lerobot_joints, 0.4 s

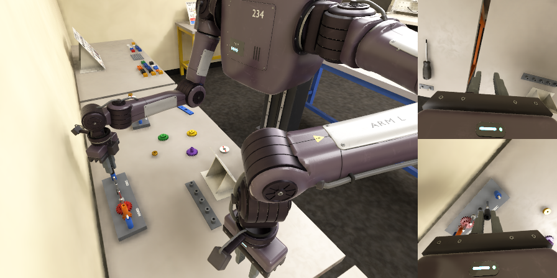R joints 17 0 -5 81 16 -98 38, 539 -211 120, 0 0 -100, -75 -66 0, 15. L joints 87 69 -102 105 -75 -5 125, 430 344 211, 0 0 -100, 0 -100 0, 28. Torso joints 880. Base. Camera 630 475 699, -49 -63 -60, -79 61 0
{"right_j1.pos": 17.3, "right_j2.pos": 0.4, "right_j3.pos": -5.5, "right_j4.pos": 80.8, "right_j5.pos": 15.6, "right_j6.pos": -98.0, "right_j7.pos": 38.4, "right_grip.pos": 13, "left_j1.pos": 86.6, "left_j2.pos": 68.9, "left_j3.pos": -102.2, "left_j4.pos": 105.0, "left_j5.pos": -75.2, "left_j6.pos": -5.3, "left_j7.pos": 125.4, "left_grip.pos": 25, "t1.pos": 880.1, "forward.pos": 0.0, "left.pos": 0.0, "turn_left.pos": 0.0}

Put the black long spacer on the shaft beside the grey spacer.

{"right_j1.pos": 17.0, "right_j2.pos": 0.1, "right_j3.pos": -5.2, "right_j4.pos": 79.5, "right_j5.pos": 15.5, "right_j6.pos": -96.5, "right_j7.pos": 38.2, "right_grip.pos": 0, "left_j1.pos": 86.6, "left_j2.pos": 68.9, "left_j3.pos": -102.2, "left_j4.pos": 105.0, "left_j5.pos": -75.2, "left_j6.pos": -5.3, "left_j7.pos": 125.4, "left_grip.pos": 25, "t1.pos": 880.1, "forward.pos": 0.0, "left.pos": -0.1, "turn_left.pos": 0.0}
